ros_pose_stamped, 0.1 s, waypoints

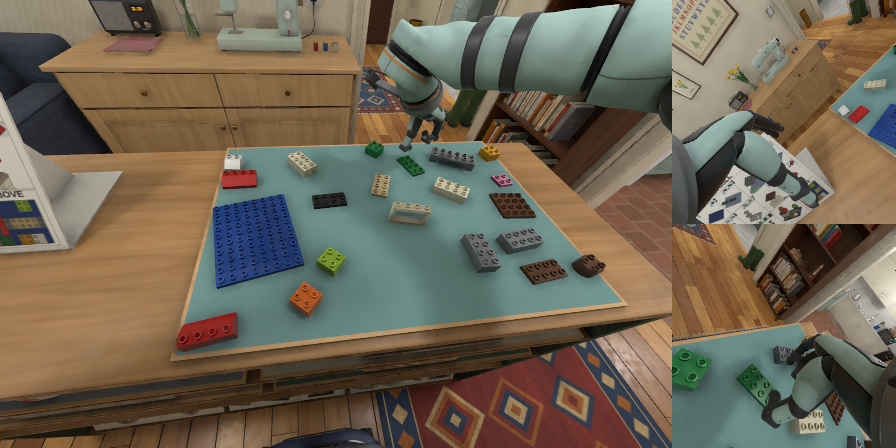R 671 -260 58, 0 0 -100, 38 -92 0, 27, tips 13 12 91, 13 67 91, 5 37 62. L 504 277 332, 0 0 -100, -100 0 0, 81, tips 13 10 103, 18 -89 104, 3 -90 105. Base. Head -9 32. Camera 253 -13 343, 62 -13 -77, -14 -99 5
right_pose: {position: {x: 0.6711, y: -0.2598, z: 0.0578}, orientation: {x: -0.981, y: -0.196, z: 0.001, w: 0.001}}
right_gripper: {position: 0.0270}
right_thumb: {thumb_x: 0.0131, thumb_y: 0.0121, thumb_z: 0.0908}
right_index: {index_x: 0.0131, index_y: 0.0666, index_z: 0.0911}
right_middle: {middle_x: 0.0053, middle_y: 0.0367, middle_z: 0.0620}
left_pose: {position: {x: 0.5036, y: 0.2774, z: 0.3321}, orientation: {x: 0.707, y: -0.707, z: 0.000, w: 0.001}}
left_gripper: {position: 0.0806}
left_thumb: {thumb_x: 0.0127, thumb_y: 0.0103, thumb_z: 0.1033}
left_index: {index_x: 0.0178, index_y: -0.0890, index_z: 0.1043}
left_middle: {middle_x: 0.0035, middle_y: -0.0895, middle_z: 0.1053}
base: {forward: 0.0000, left: 0.0000, turn_left: 0.000}
head: {pan: -0.149, tilt: 0.551}

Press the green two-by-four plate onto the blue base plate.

right_pose: {position: {x: 0.6710, y: -0.2599, z: 0.0579}, orientation: {x: -0.985, y: -0.170, z: 0.002, w: 0.001}}
right_gripper: {position: 0.0271}
right_thumb: {thumb_x: 0.0131, thumb_y: 0.0117, thumb_z: 0.0911}
right_index: {index_x: 0.0128, index_y: 0.0664, index_z: 0.0910}
right_middle: {middle_x: 0.0053, middle_y: 0.0367, middle_z: 0.0627}
left_pose: {position: {x: 0.5036, y: 0.2771, z: 0.3322}, orientation: {x: 0.707, y: -0.707, z: 0.000, w: 0.001}}
base: {forward: 0.0001, left: -0.0004, turn_left: 0.000}
head: {pan: -0.144, tilt: 0.544}
